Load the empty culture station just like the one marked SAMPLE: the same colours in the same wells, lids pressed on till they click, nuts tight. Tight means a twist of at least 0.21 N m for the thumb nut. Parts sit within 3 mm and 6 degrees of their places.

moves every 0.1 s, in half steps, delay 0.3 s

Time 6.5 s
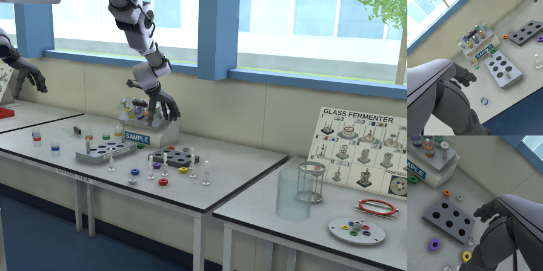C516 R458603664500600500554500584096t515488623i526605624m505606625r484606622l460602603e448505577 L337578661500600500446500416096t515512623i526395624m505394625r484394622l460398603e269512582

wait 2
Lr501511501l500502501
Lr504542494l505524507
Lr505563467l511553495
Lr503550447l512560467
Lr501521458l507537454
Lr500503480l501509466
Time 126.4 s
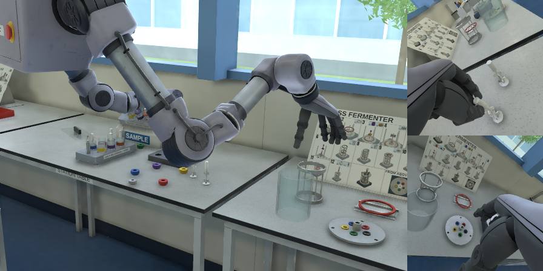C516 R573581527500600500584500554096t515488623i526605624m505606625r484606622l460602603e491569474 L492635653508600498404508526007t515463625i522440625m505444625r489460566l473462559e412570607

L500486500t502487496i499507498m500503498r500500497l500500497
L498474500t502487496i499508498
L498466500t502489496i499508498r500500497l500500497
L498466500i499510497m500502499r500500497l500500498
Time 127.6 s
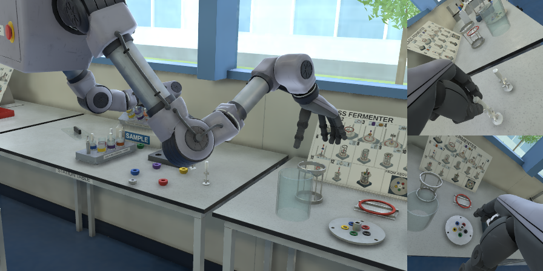C516 R573581527500600500584500554096t515488623i526605624m505606625r484606622l460602603e491569474 L492627653508600498404508526000t514460624i522439626m505450623r489460558l473462553e410571606

L430480531498500498500
L415482536r500499499l500499499
L407484544
L405484546498500498500
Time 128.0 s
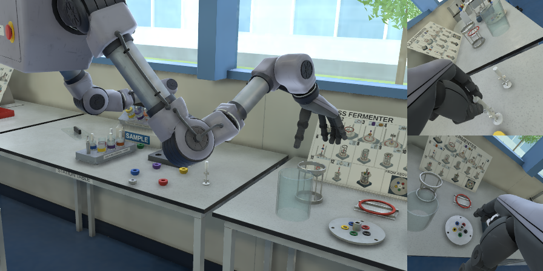C516 R573581527500600500584500554096t515488623i526605624m505606625r484606622l460602603e491569474 L487624655508600498404508526000t514460624i522439626m505451623r488458557l472461552e405573607

L401484545496500498500
L399484541
L403486539
L405488540498500498500
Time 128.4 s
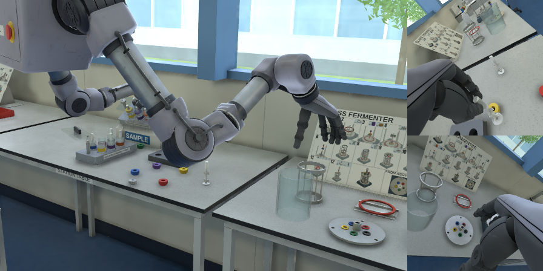C516 R573581527500600500584500554096t515488623i526605624m505606625r484606622l460602603e491569474 L468621664509600497404510525000t514460624i522439626m505451623r488457556l472460551e387575614

L401486543496500498500
L397484547496500498500
L397482547
L401484541498500498500
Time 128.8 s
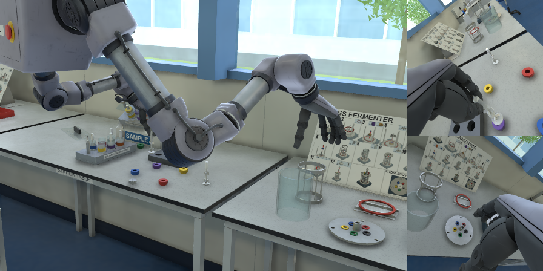C516 R573581527500600500584500554096t515488623i526605624m505606625r484606622l460602603e491569474 L447618672510599496404511525000t514460624i522439626m505451623r488457556l472460551e366571623

L401484541
L403486541498500498500t503490497i499511496
L405490544496500498500
L407496542
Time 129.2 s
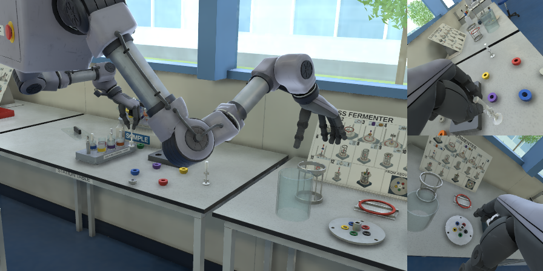C516 R573581527500600500584500554096t515488623i526605624m505606625r484606622l460602603e491569474 L425614682512599494404513525000t514460624i522439626m505451623r488457556l472460551e346559632

L413502538
L428508531498500500500
L452516521
L475516510
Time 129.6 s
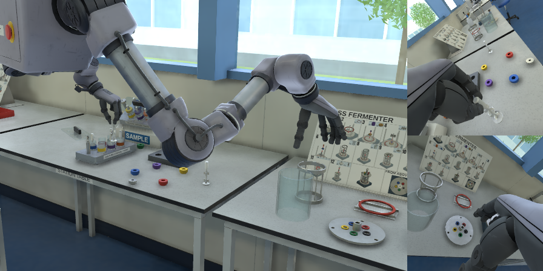C516 R573581527500600500584500554096t515488623i526605624m505606625r484606622l460602603e491569474 L405612691513599493404515525000t514461624i522440626m505451623r488457556l472460551e335545638

L490510503
hold
hold
hold
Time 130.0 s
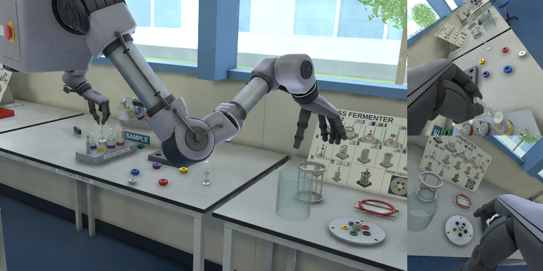C516 R573581527500600500584500554096t515488623i526605624m505606625r484606622l460602603e491569474 L394614695514599492404515525000t514461624i522440626m505451623r488457556l472460551e334543639

L500502500504500502500
L500504502506500502500
L500506502504500502500
L500510502502500502500
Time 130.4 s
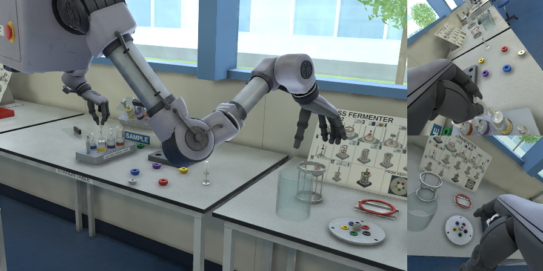C516 R573581527500600500584500554096t515488623i526605624m505606625r484606622l460602603e491569474 L393615695513599492404515525000t514461624i522440626m505451623r488457556l472460551e334543639

L500520502
L500530500
L500542500
L500548500
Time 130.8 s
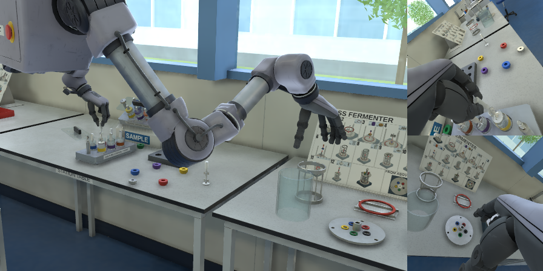C516 R573581527500600500584500554096t515488623i526605624m505606625r484606622l460602603e491569474 L393616696511599495404512525000t514461624i522440626m505451623r488457556l472460551e334544639

L502548500
L502538500502500500500
L500528500
L498518500
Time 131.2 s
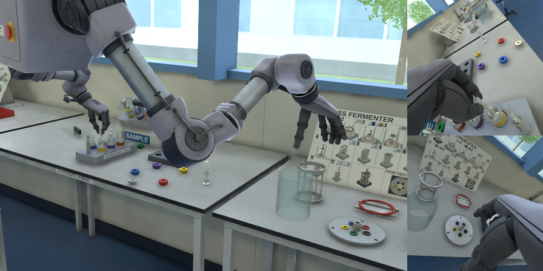C516 R573581527500600500584500554096t515488623i526605624m505606625r484606622l460602603e491569474 L393625696511599494404513525000t514461624i522440626m505451623r488457556l472460551e340549638

L500508500
hold
hold
Lt503492497i499508497
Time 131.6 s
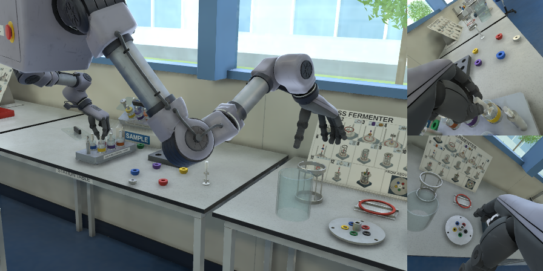C516 R573581527500600500584500554096t515488623i526605624m505606625r484606622l460602603e491569474 L393631696512599495404512525000t514461624i522440626m505451623r488457556l472460551e345553637

Lt501497499i500503499m500501500
Lt500501500i500499500m500499500
hold
Lt500501500i500499500m500498500
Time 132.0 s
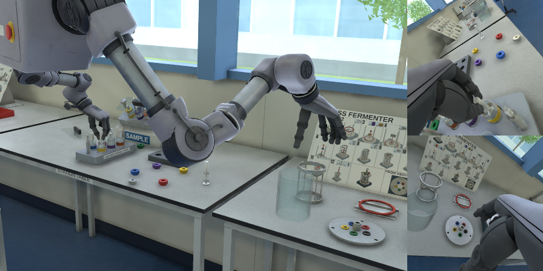C516 R573581527500600500584500554096t515488623i526605624m505606625r484606622l460602603e491569474 L393631696511599495404512525001t515461624i522440626m505451623r488457556l472460551e345553637

Lt500501500m500498500
Lt500503500i500497500m500496500
Lt500507500i501494500m500491501r500501503l500501502
Lt500509500i501492500m500487502r500502506l501502505
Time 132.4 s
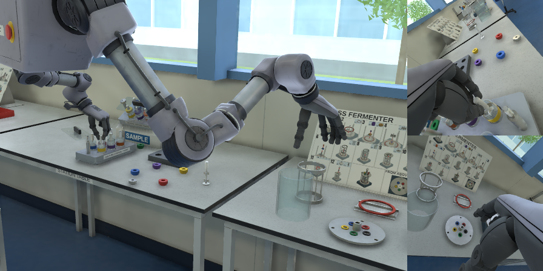C516 R573581527500600500584500554096t515488623i526605624m505606625r484606622l460602603e491569474 L393631696511599495404512525004t514463625i522438626m505450623r488457556l472460551e345553637

Li500496500m500489502r500503507l501502506
Lt501504500r500501506l500501505
Li500502500m500497501r500500504l500500504
L500498500i500502500r500500503
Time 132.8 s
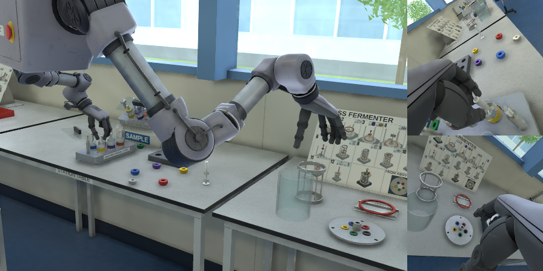C516 R573581527500600500584500554096t515488623i526605624m505606625r484606622l460602603e491569474 L393631696511599495404512525021t514470625i522431626m505438624r488459560l473462554e345553637

L502484500
L506468498
L523450490
L542442477500502500500
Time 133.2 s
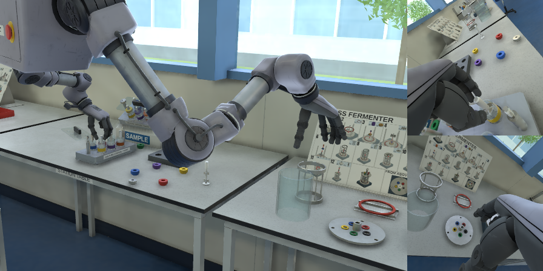C516 R573581527500600500584500554096t515488623i526605624m505606625r484606622l460602603e491569474 L393630696511599495404512525024t515473624i522433626m505434625r489460565l473462559e345553637

L569452461
L588472450500502500500
L598488445500504500500
L598500447500504500500
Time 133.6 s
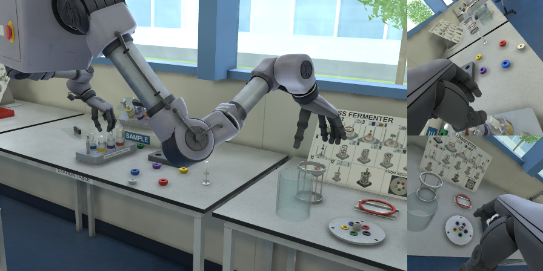C516 R573581527500600500584500554096t515488623i526605624m505606625r484606622l460602603e491569474 L399620693511599496404511526024t515473625i522433626m505434625r489460566l473462559e338549637

L600506447500504500500
L600508445
L600508445500502500500
L596508448500504500500
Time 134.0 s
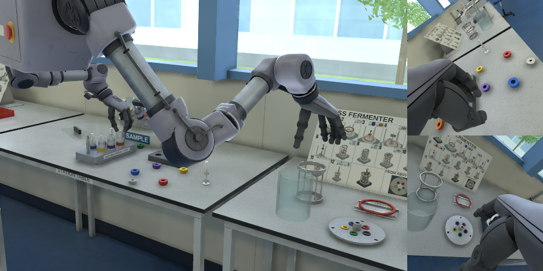C516 R573581527500600500584500554096t515488623i526605624m505606625r484606622l460602603e491569474 L420618682510599496405511528024t515473625i522433626m505434625r489460566l473462559e342556632

L596510448502504502500
L598512445502504502500
L600512443
L600510445502504500500
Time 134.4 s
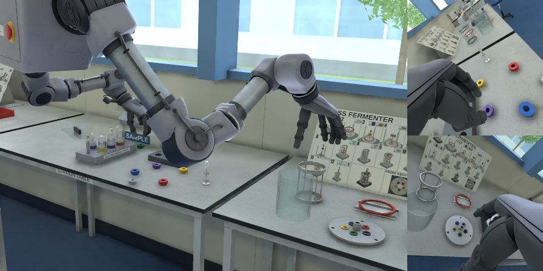C516 R573581527500600500584500554096t515488623i526605624m505606625r484606622l460602603e491569474 L441620670510599495405511531024t515473625i522433626m505434625r489460566l473462559e358569624

L598510447
L598510445502504500500
L598512445
L600510445500504502500
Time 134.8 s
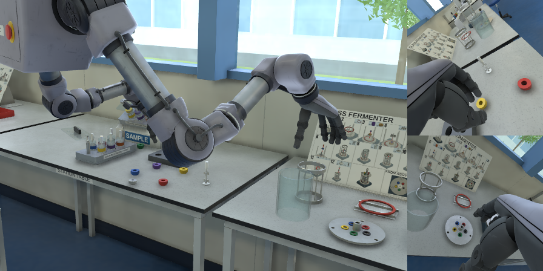C516 R573581527500600500584500554096t515488623i526605624m505606625r484606622l460602603e491569474 L462622659509600496406510533024t515473625i522433626m505434625r489460566l473462559e379577613

L598510447
L596510446502502500500
L588512446502502500500
L577510453502504500500
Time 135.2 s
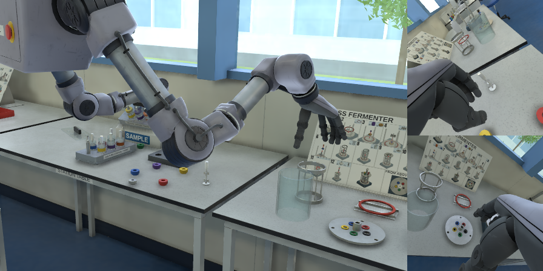C516 R573581527500600500584500554096t515488623i526605624m505606625r484606622l460602603e491569474 L483625647508600496407509536024t515473625i522433626m505434625r489460566l473462559e400577604

L560510466
L542512479
L519510489
hold
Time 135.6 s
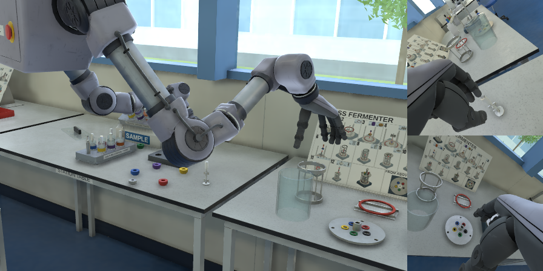C516 R573581527500600500584500554096t515488623i526605624m505606625r484606622l460602603e491569474 L501627636507600496408508538024t515473625i522433626m505434625r489460566l473462559e416571597

hold
hold
L500510500
L502522500
L502528502
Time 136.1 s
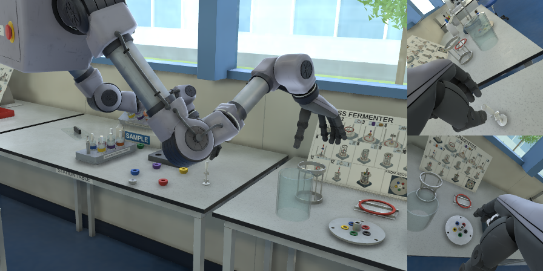C516 R573581527500600500584500554096t515488623i526605624m505606625r484606622l460602603e491569474 L505629635507600497408508538024t515473625i522433626m505434625r489460566l473462559e420569596

L500526502502500500500
L498522502
L498516500
L500508500
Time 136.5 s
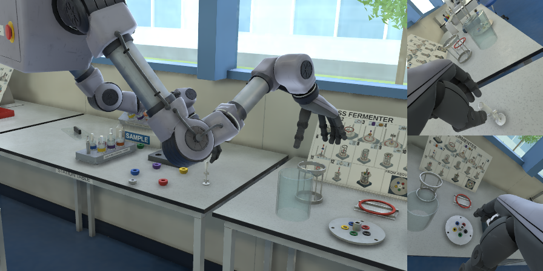C516 R573581527500600500584500554096t515488623i526605624m505606625r484606622l460602603e491569474 L505632635508600497408508538024t515473625i522433626m505434625r489460566l473462559e421568597

hold
hold
hold
Lt500498500i500504500m500502500
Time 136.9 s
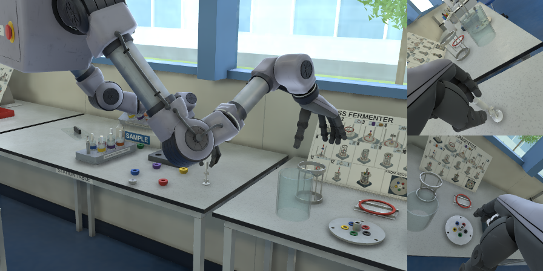C516 R573581527500600500584500554096t515488623i526605624m505606625r484606622l460602603e491569474 L505636635507600497408508538024t515473625i522433626m505434625r489460566l473462559e421568598

Lt500495500i499507500m500505500
Lt500495500i499507500m500505500
Lt500495500i499507500m500506500
Lt500495500i499507500m500506500
Lt500495500i499507499m500506500
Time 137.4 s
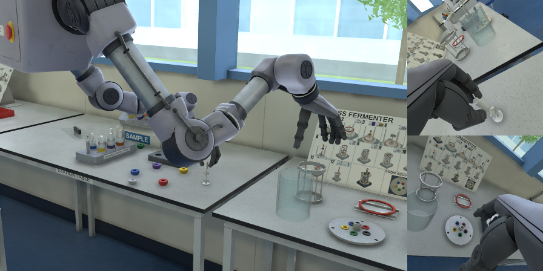C516 R573581527500600500584500554096t515488623i526605624m505606625r484606622l460602603e491569474 L505636635507600497408508538017t515470625i522438626m505437626r489460566l473462559e421568598

Lt500500499i500503499m500506500
Lm500506500
Lt501494499i500505499m500501499
Lt501488497i499507498m500502497r500499498l500500498
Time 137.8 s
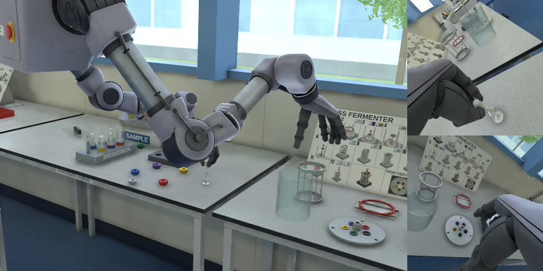C516 R573581527500600500584500554096t515488623i526605624m505606625r484606622l460602603e491569474 L505636635507600497408508538007t515466625i521444626m505444626r489460566l473462559e421568598

Lt502483496i499510497m500503497r500500497
Lr500500497l500500497
Lt503487496i499511496r500500497
L500498500i499513495r500500497l500500498
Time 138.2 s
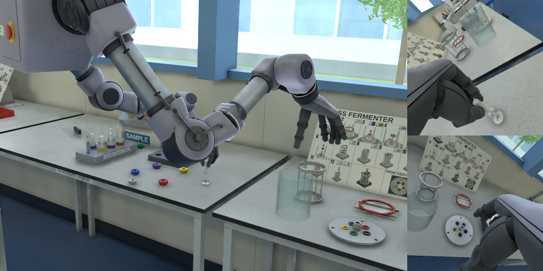C516 R573581527500600500584500554096t515488623i526605624m505606625r484606622l460602603e491569474 L505636635507600497408508538004t514465624i521444626m505448624r489460565l473462558e421568598

L500492500r500500497l500500498
L500480500
L502468500i499512496r500499497l500499498
L502464500
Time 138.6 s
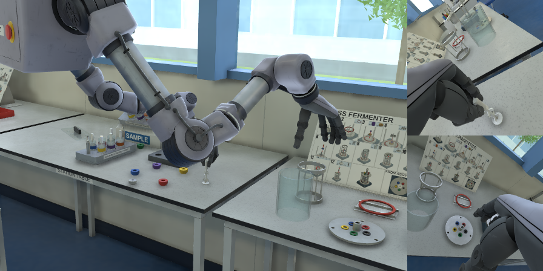C516 R573581527500600500584500554096t515488623i526605624m505606625r484606622l460602603e491569474 L505635635507600497408508538002t514463624i521443627m505450623r489460561l473462556e421568598

L500468500r500499498l500499498
L498482500
L500494500i499513495r500499499l500499498
hold
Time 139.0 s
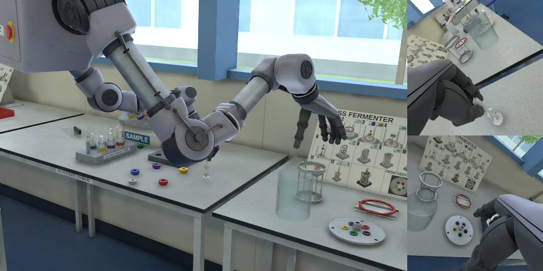C516 R573581527500600500584500554096t515488623i526605624m505606625r484606622l460602603e491569474 L505629635508600498408508538002t514463624i521443627m505450623r488459558l473461553e421569597

hold
hold
L483488511500498500500
L464478524498494500500
L441474540498488500500
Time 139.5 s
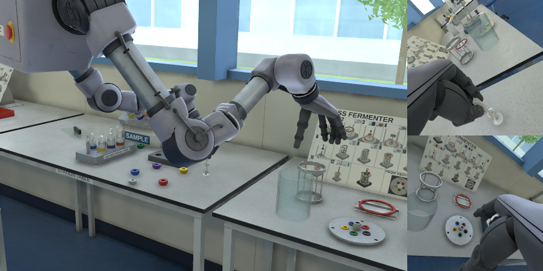C516 R573581527500600500584500554096t515488623i526605624m505606625r484606622l460602603e491569474 L505627635507600498408508538002t514463624i521443627m505451623r488458557l472460551e420569596

L428476549498486500500
L418478556500484500500t504488496r500499499
L414480560498482500500
L407482564498482500500
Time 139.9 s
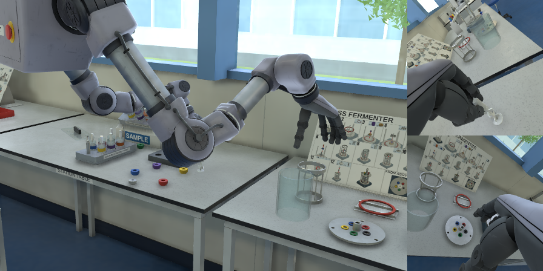C516 R573581527500600500584500554096t515488623i526605624m505606625r484606622l460602603e491569474 L498624639508600497406508533002t514463624i521443627m505451623r488458556l472460551e414572597

L405482566498482500500
L405482564498484500500
L405484566498482500500
L405482566500482498500
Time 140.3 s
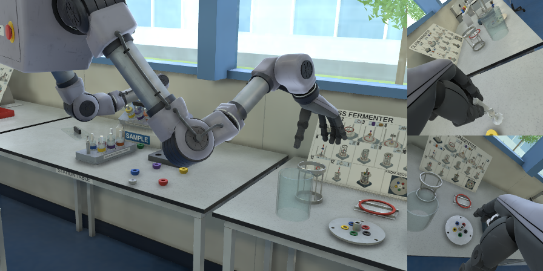C516 R573581527500600500584500554096t515488623i526605624m505606625r484606622l460602603e491569474 L480619652508600498403509521002t514464624i521443627m505451623r488457556l472460551e398578603

L408478562500482498500
L410480560498482500500
L412482562498482500500
L411484564498484498500
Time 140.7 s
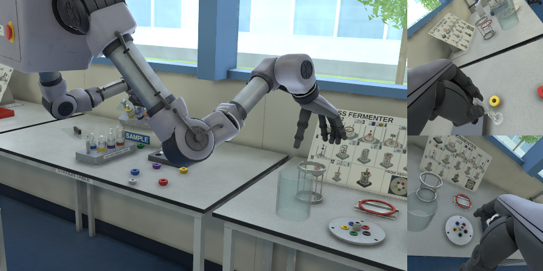C516 R573581527500600500584500554096t515488623i526605624m505606625r484606622l460602603e491569474 L460615666509600498401510508002t515464624i521443627m505451623r488457556l472460551e376577613

L409482564500484498500
L407480564500482500500
L412480562500482500500
L414480562498482498500
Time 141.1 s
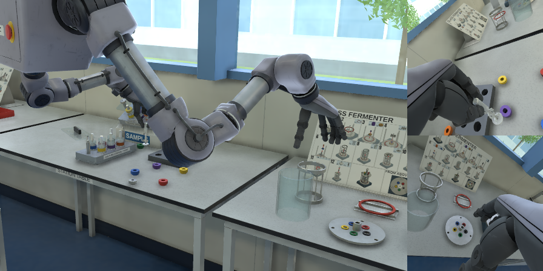C516 R573581527500600500584500554096t515488623i526605624m505606625r484606622l460602603e491569474 L441611679510599499401510496002t515464624i521443627m505451623r488457556l472460551e355569624

L413480564498482498500
L411480564500482498500
L410484562500482498500
L410494558500482500500
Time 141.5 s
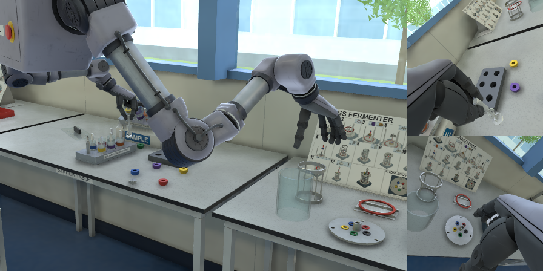C516 R573581527500600500584500554096t515488623i526605624m505606625r484606622l460602603e491569474 L422607692511599500402511483002t515464624i521443627m505451623r488457556l472460551e336553633

L412506558500482500500t505488496m500499500
L426528551500486500500
L443548542500490500500
L466554524500494500500
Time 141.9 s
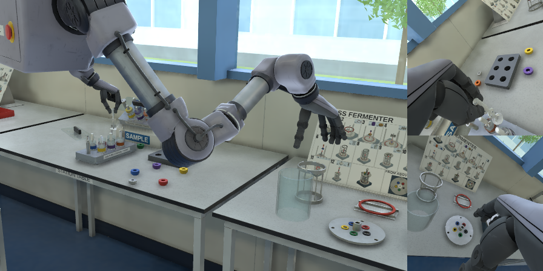C516 R573581527500600500584500554096t515488623i526605624m505606625r484606622l460602603e491569474 L405603704512599501405512471002t515464624i521443627m505451623r488457556l472460551e325534639

L485546509500496500500
L496526502t502488496m500501500
L498510500
L500500500
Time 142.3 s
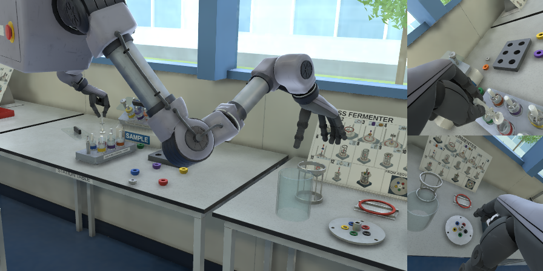C516 R573581527500600500584500554096t515488623i526605624m505606625r484606622l460602603e491569474 L390611714513599502408512462003t516464624i521443627m505450623r488457556l472460551e328537639

hold
hold
L500502502502500500500
L500504504504500502500
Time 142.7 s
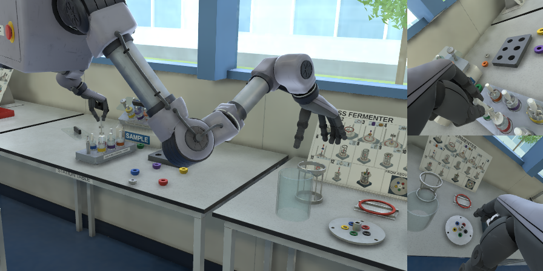C516 R573581527500600500584500554096t515488623i526605624m505606625r484606622l460602603e491569474 L389615715513599502409512461002t516464624i521443627m505451623r488457556l472460551e329540638

L500508502
L502512500
L500520500
L500528502
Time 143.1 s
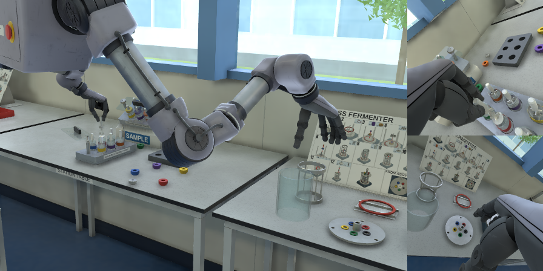C516 R573581527500600500584500554096t515488623i526605624m505606625r484606622l460602603e491569474 L389615715512599503409512461002t515464624i521443627m505451623r488457556l472460551e330541638

L500542502
L502550500
L502548498
L500538498
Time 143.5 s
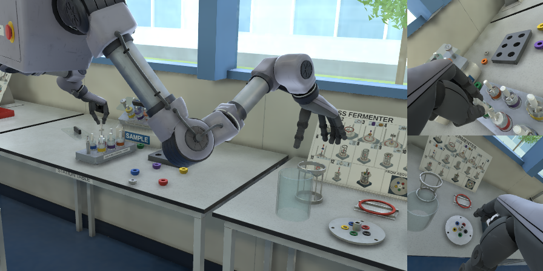C516 R573581527500600500584500554096t515488623i526605624m505606625r484606622l460602603e491569474 L390619715512599503409512461002t515464624i521443627m505451623r488457556l472460551e332545637

L498526500
L498516502
hold
hold
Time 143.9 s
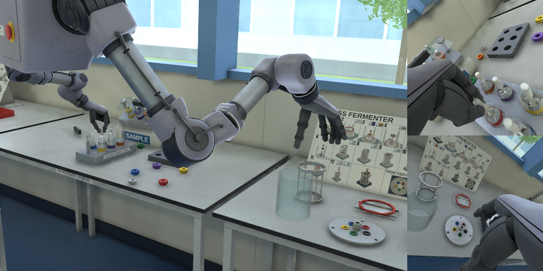C516 R573581527500600500584500554096t515488623i526605624m505606625r484606622l460602603e491569474 L390629715512599503408512462002t515464624i521443627m505451623r488457556l472460551e339551636

L500500500
hold
Lt502491498i499510497
Lt501497499i500504499
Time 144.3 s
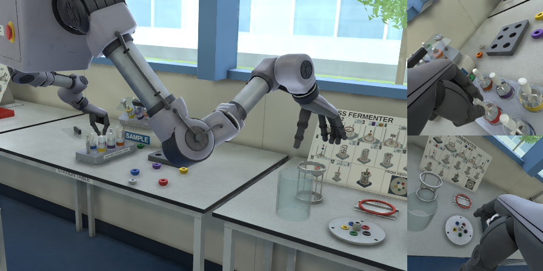C516 R573581527500600500584500554096t515488623i526605624m505606625r484606622l460602603e491569474 L390631715512599503409512461002t515464624i521443627m505451623r488457556l472460551e341552636

Lt500501500i500499500
Lm500499500
Lt500501500m500498500
Li500499500
Lt500503499i500497499m500496500
Lt500506500i501492499m500491501r500501503l500501502
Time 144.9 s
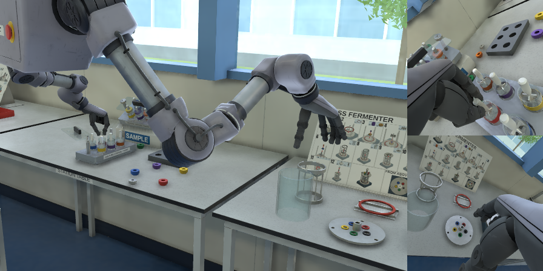C516 R573581527500600500584500554096t515488623i526605624m505606625r484606622l460602603e491569474 L390631715512599503409512461005t515466625i521442627m505450623r488457556l472460551e341552636

Lt500508500i501491499m500487502r500503506l500502505
Lt500505500i501494499m500489502r500503507l501502505
Lt500502500i500498500r500501506l500501505
Lr500500504l500500504
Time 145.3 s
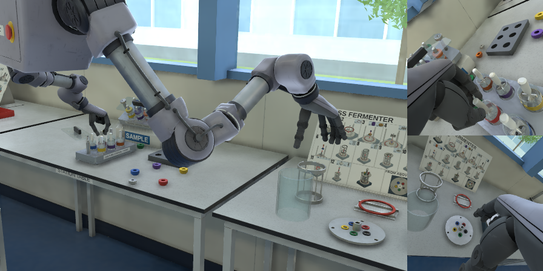C516 R573581527500600500584500554096t515488623i526605624m505606625r484606622l460602603e491569474 L390631715512599503409512461015t515470624i522436626m505443623r488458557l472461552e341552636

R498500500 L500496500t500499500i500501500r500500503
R488494495502504494500 L498484498m500499500
R477488488507510488500 L496468494500496500500
R461486479511514483500 L490452477500486500500
